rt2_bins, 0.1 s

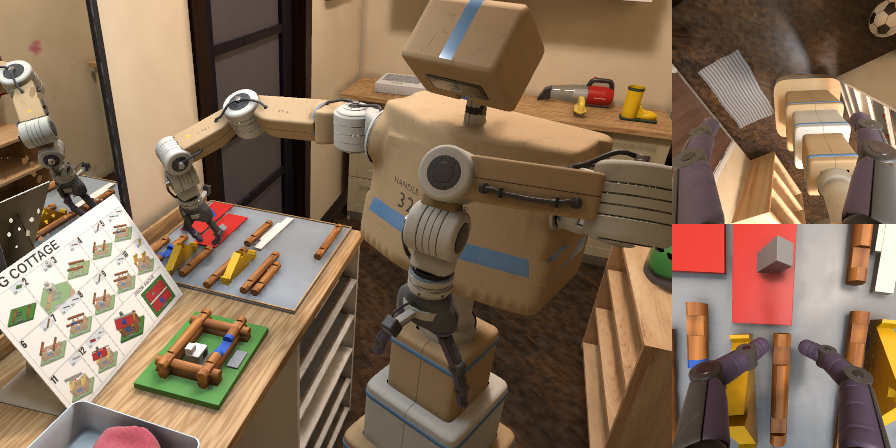R 171 -689 55, -31 -13 -94, -41 91 1, 29, tips 0 -23 146, 0 22 146. L 375 163 273, 0 0 -100, 0 -100 0, 126, tips 0 75 146, 0 -74 147. Base. Camera 908 480 841, -65 -60 -48, -69 72 3

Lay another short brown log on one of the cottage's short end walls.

0 128 127 127 128 128 128 198 128 128 128 128 128 128 128 128 128 128 128 128 0 128 128 128 128 128 128 128 128 128
